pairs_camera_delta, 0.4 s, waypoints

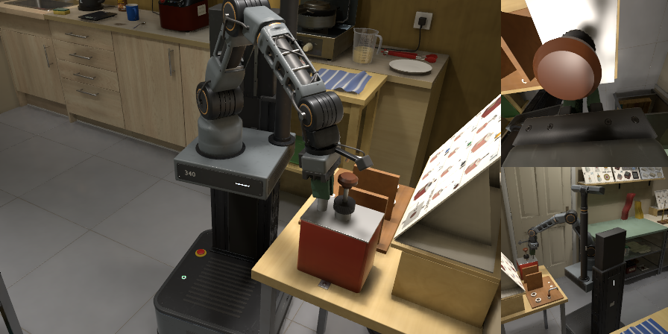R 161 53 983, 10 89 45, -49 44 -75, 10. Base. Camera 748, 1 -86 -51

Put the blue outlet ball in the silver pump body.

position x=+0 y=+0 z=+0 rotation rx=+0.0 ry=+0.1 rz=+0.0 grip=+12
